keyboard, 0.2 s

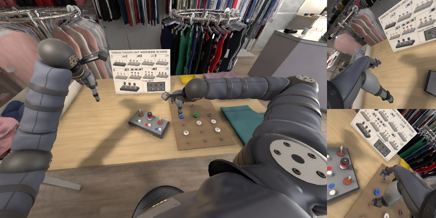R 70 422 394, 0 100 0, -24 0 97, 77, tips 15 1 125, 24 93 126, 6 93 125, -10 40 66, -21 39 60. L -305 309 391, 0 100 0, 47 0 -88, 96, tips 15 12 123, 21 -106 124, 4 -106 125, -13 -107 122, -28 -104 102. Base. Camera 547, 0 74 67, 100 0 0

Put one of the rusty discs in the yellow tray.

R> a37 f1 s13 z11 thumb 0 -5 0 index -1 5 0 middle 0 6 0
